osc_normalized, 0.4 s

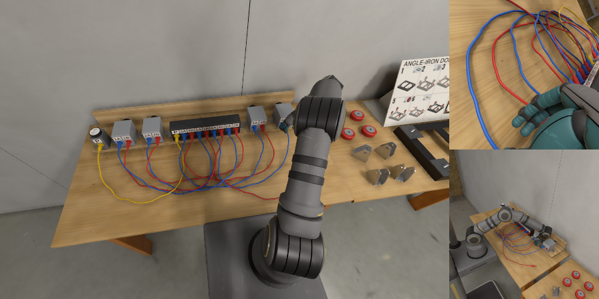R 498 -198 944, 22 -16 -96, -14 97 -19, 23, tips 13 22 104, 20 57 106, 5 57 105. Base. Head -9 55. Camera 11 147 1553, 57 -9 -82, -15 -99 0

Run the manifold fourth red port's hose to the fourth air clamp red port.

[-0.281, -0.018, 0.017, 0.108, 0.024, -0.656, 0.45, 0.000, 0.000, 0.000, 0.000, 0.000, 0.000, 0.000, 0.000, 0.000, 0.000, 0.000, 0.000, 0.000, 0.000]
